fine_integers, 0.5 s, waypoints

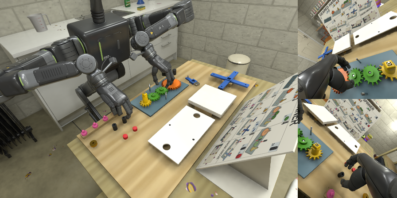R 454 -227 69, 0 0 -100, 99 14 0, 40, tips 15 19 125, 24 74 125, 6 74 125, -10 40 66, -21 39 60. L 452 26 69, 3 -1 -100, -95 -33 -3, 37, tips 16 -20 124, 24 -72 126, 6 -72 126, -10 -41 64, -21 -39 59. Base. Camera 879 -467 519, -57 52 -64, 72 69 -8
45441,-22733,6889,-20535,-23747,-12,3993,1469,1939,12460,2396,7439,12540,623,7424,12515,-961,4045,6563,-2147,3929,5960,45204,2647,6879,-25458,18170,-449,3693,1553,-1979,12425,2400,-7150,12592,611,-7192,12555,-987,-4091,6442,-2117,-3934,5918,0,0,0

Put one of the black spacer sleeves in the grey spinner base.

45443,-22699,6931,-26744,-16515,37,3997,1478,1938,12462,2396,7519,12533,619,7397,12509,-966,4039,6545,-2135,3859,5892,46943,15628,13974,-23815,20362,-165,3457,1546,-2216,12442,2402,-7138,12594,607,-7201,12553,-987,-3991,6542,-2071,-3939,5929,17,-5,-1
